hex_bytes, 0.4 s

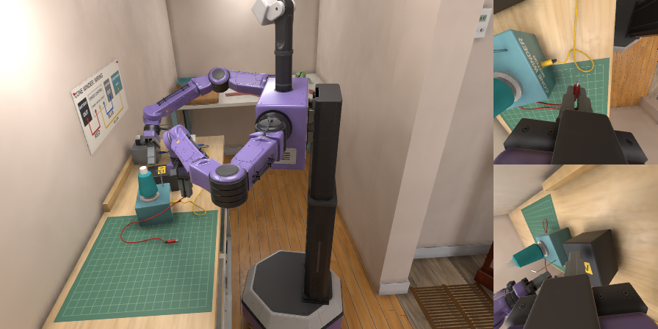R -430 654 1197, 2 71 -71, -2 71 71, 0. L -246 656 964, 0 100 0, 96 0 -28, 10. Base. Camera 770, -3 50 87, 100 5 0

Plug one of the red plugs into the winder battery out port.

803815819800800800FEC9817BD7DE8017F94ABFEB800800800
